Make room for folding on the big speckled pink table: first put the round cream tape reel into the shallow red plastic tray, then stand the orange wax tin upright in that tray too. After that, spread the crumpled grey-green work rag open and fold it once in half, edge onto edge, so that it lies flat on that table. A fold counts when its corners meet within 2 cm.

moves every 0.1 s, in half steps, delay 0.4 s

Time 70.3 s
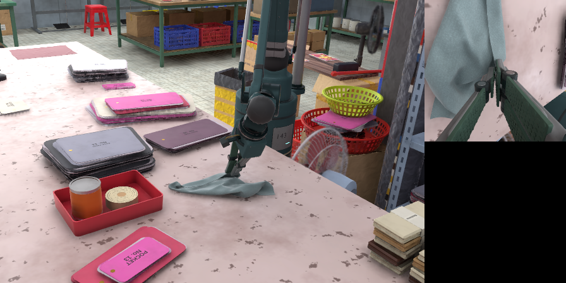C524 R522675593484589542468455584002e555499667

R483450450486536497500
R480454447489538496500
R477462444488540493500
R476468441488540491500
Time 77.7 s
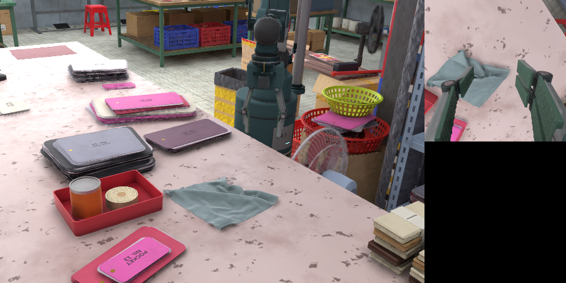C524 R540638589506600494594492468084e563474721

R443554521486562482500
R443554521487558484500
R450552519489544489500
R457550517493528495500
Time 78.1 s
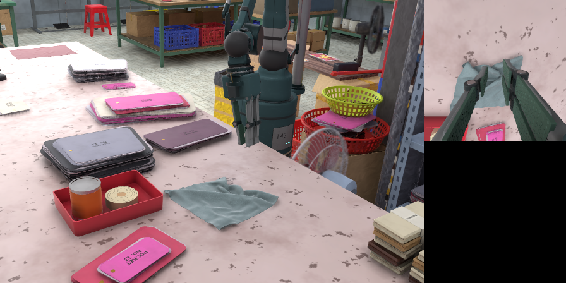C524 R527650594515595475565471429027e557475719

R463550513500512500500
R470546510
R478534506504500501500
R487520506
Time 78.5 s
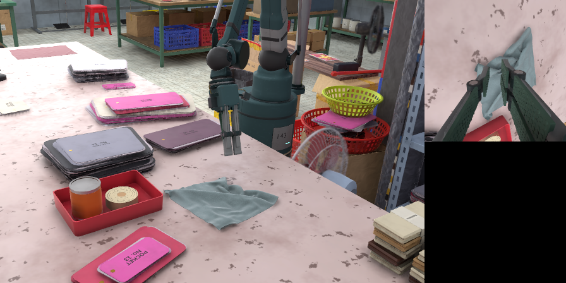C524 R515662598514590458529456415024e549477713

R494510504
hold
R500500500
hold
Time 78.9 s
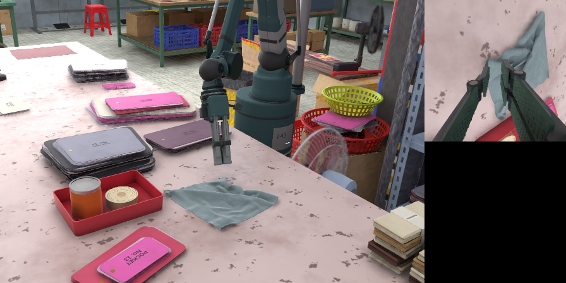C524 R509671601513590458526455414024e543481706

hold
R501506496
R505512493502500501500
R509522488504500501500
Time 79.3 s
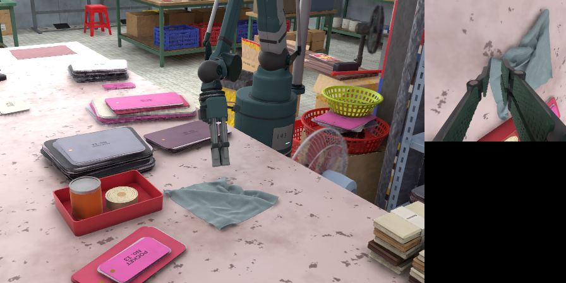C524 R508671601513590458526457414024e543481706

R510528487504500501500
R508528486504500501500
R506524490
R506522491
